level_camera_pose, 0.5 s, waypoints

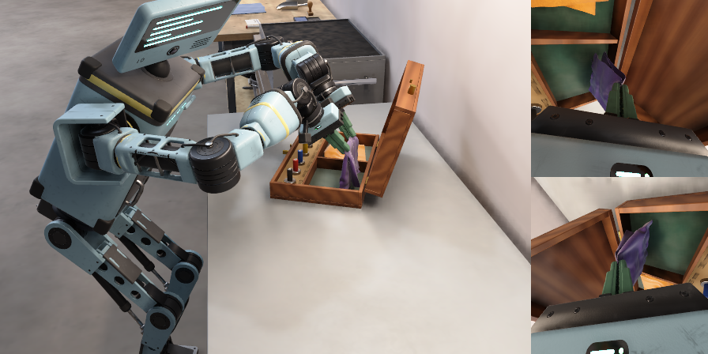R 182 649 1382, 64 76 11, -76 61 22, 2. L 210 650 1472, 47 76 -44, 76 -60 -23, 2. Base. Camera 794, -2 47 88, 100 4 0
R545662596564576511424561522002 L552663618547576456576440477002 B500500500

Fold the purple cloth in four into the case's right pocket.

R551663594570570509430568521000 L558664616554570453571432479000
